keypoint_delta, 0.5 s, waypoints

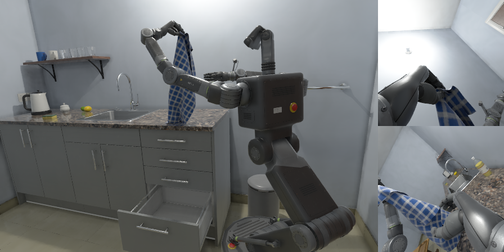R 133 39 1526, -76 0 -65, -65 0 76, 57, tips 15 11 124, 21 83 126, 4 83 125, -12 83 122, -27 82 111. L -26 -224 1431, 82 38 43, -33 93 -18, 0, tips 9 -38 125, 17 -51 126, 2 -51 127, -13 -47 121, -28 -49 110. Camera 1250, -1 24 97, 100 6 0

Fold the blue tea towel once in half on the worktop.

R500500500497501504503500497t500500500i500500500m500500500r500500500l499503498 L500500500500500500500500500t508475490i502515494m502509495r500500500l500500500
